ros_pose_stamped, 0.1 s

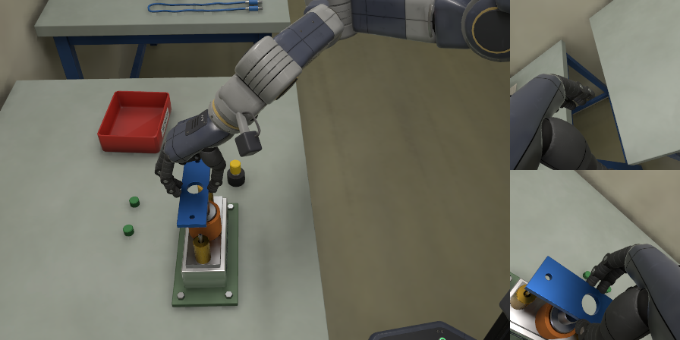R 542 -193 173, 1 -1 -100, 99 -16 1, 39, tips 15 20 124, 24 73 125, 6 73 125, -10 42 56, -22 42 51. L 413 303 276, 0 0 -100, -100 0 0, 96, tips 15 12 123, 21 -106 124, 4 -106 125, -13 -107 122, -28 -104 102. Base. Camera 540 358 760, -12 -69 -71, -98 18 -1
right_pose: {position: {x: 0.5420, y: -0.1930, z: 0.1731}, orientation: {x: 0.760, y: 0.650, z: 0.002, w: 0.006}}
right_gripper: {position: 0.0387}
right_thumb: {thumb_x: 0.0149, thumb_y: 0.0195, thumb_z: 0.1239}
right_index: {index_x: 0.0236, index_y: 0.0733, index_z: 0.1249}
right_middle: {middle_x: 0.0058, middle_y: 0.0731, middle_z: 0.1248}
right_ring: {ring_x: -0.0097, ring_y: 0.0423, ring_z: 0.0560}
right_little: {little_x: -0.0221, little_y: 0.0423, little_z: 0.0508}
left_pose: {position: {x: 0.4128, y: 0.3026, z: 0.2761}, orientation: {x: 0.707, y: -0.707, z: 0.001, w: 0.000}}
left_gripper: {position: 0.0960}
left_thumb: {thumb_x: 0.0150, thumb_y: 0.0120, thumb_z: 0.1231}
left_index: {index_x: 0.0211, index_y: -0.1057, index_z: 0.1242}
left_middle: {middle_x: 0.0040, middle_y: -0.1062, middle_z: 0.1253}
left_ring: {ring_x: -0.0125, ring_y: -0.1069, ring_z: 0.1215}
left_little: {little_x: -0.0282, little_y: -0.1044, little_z: 0.1022}
base: {forward: 0.0000, left: 0.0000, turn_left: 0.000}

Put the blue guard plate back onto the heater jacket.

right_pose: {position: {x: 0.5350, y: -0.1861, z: 0.1675}, orientation: {x: 0.760, y: 0.650, z: -0.001, w: 0.003}}
right_gripper: {position: 0.0240}
right_thumb: {thumb_x: 0.0167, thumb_y: 0.0403, thumb_z: 0.1191}
right_index: {index_x: 0.0226, index_y: 0.0628, index_z: 0.1230}
right_middle: {middle_x: 0.0055, middle_y: 0.0627, middle_z: 0.1218}
right_ring: {ring_x: -0.0098, ring_y: 0.0425, ring_z: 0.0559}
right_little: {little_x: -0.0218, little_y: 0.0423, little_z: 0.0507}
left_pose: {position: {x: 0.4129, y: 0.3024, z: 0.2762}, orientation: {x: 0.707, y: -0.707, z: 0.001, w: 0.000}}
base: {forward: 0.0002, left: 0.0000, turn_left: 0.000}
